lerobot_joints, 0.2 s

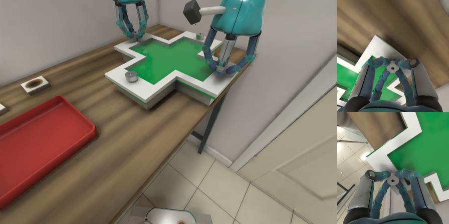R joints 76 33 -77 95 -100 82 -82, 438 -84 74, 0 1 -100, 93 -37 0, 19, tips 0 -16 122, 16 0 122, 0 16 122, -16 0 122. L joints 85 25 -89 47 -80 75 88, 596 147 78, 0 0 -100, 63 77 0, 19, tips 0 16 122, 16 0 122, 0 -16 122, -16 0 122. Torso joints 473. Base. Head 5 49. Camera 154 7 242, 65 6 -76, 9 -100 0
{"right_j1.pos": 75.6, "right_j2.pos": 33.4, "right_j3.pos": -77.3, "right_j4.pos": 95.1, "right_j5.pos": -100.1, "right_j6.pos": 82.3, "right_j7.pos": -81.9, "right_grip.pos": 15, "right_thumb_x.pos": 0.0, "right_thumb_y.pos": -16.1, "right_thumb_z.pos": 122.0, "right_index_x.pos": 16.1, "right_index_y.pos": 0.0, "right_index_z.pos": 122.2, "right_middle_x.pos": 0.0, "right_middle_y.pos": 16.3, "right_middle_z.pos": 121.6, "right_ring_x.pos": -16.1, "right_ring_y.pos": 0.0, "right_ring_z.pos": 121.8, "left_j1.pos": 85.2, "left_j2.pos": 24.5, "left_j3.pos": -89.5, "left_j4.pos": 46.7, "left_j5.pos": -80.3, "left_j6.pos": 75.2, "left_j7.pos": 88.3, "left_grip.pos": 15, "left_thumb_x.pos": 0.0, "left_thumb_y.pos": 15.7, "left_thumb_z.pos": 122.3, "left_index_x.pos": 16.2, "left_index_y.pos": 0.0, "left_index_z.pos": 122.2, "left_middle_x.pos": 0.0, "left_middle_y.pos": -16.4, "left_middle_z.pos": 122.3, "left_ring_x.pos": -16.0, "left_ring_y.pos": 0.0, "left_ring_z.pos": 121.7, "t1.pos": 472.9, "forward.pos": 0.0, "left.pos": 0.0, "turn_left.pos": 0.0, "pan.pos": 5.3, "tilt.pos": 49.4}

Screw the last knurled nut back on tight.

{"right_j1.pos": 75.3, "right_j2.pos": 33.2, "right_j3.pos": -77.5, "right_j4.pos": 94.9, "right_j5.pos": -100.4, "right_j6.pos": 82.0, "right_j7.pos": -81.9, "right_grip.pos": 3, "right_thumb_x.pos": 0.0, "right_thumb_y.pos": -5.9, "right_thumb_z.pos": 116.9, "right_index_x.pos": -0.2, "right_index_y.pos": 1.0, "right_index_z.pos": 113.8, "right_middle_x.pos": -1.0, "right_middle_y.pos": 0.3, "right_middle_z.pos": 112.8, "right_ring_x.pos": 1.6, "right_ring_y.pos": 1.0, "right_ring_z.pos": 112.1, "left_j1.pos": 85.2, "left_j2.pos": 24.6, "left_j3.pos": -89.5, "left_j4.pos": 46.8, "left_j5.pos": -80.3, "left_j6.pos": 75.2, "left_j7.pos": 88.3, "left_grip.pos": 3, "left_thumb_x.pos": 0.0, "left_thumb_y.pos": 3.7, "left_thumb_z.pos": 116.2, "left_index_x.pos": 1.1, "left_index_y.pos": 0.0, "left_index_z.pos": 114.7, "left_middle_x.pos": 0.0, "left_middle_y.pos": 1.5, "left_middle_z.pos": 113.2, "left_ring_x.pos": -0.1, "left_ring_y.pos": 0.0, "left_ring_z.pos": 112.8, "t1.pos": 473.0, "forward.pos": 0.0, "left.pos": 0.0, "turn_left.pos": 0.0, "pan.pos": 5.3, "tilt.pos": 49.4}
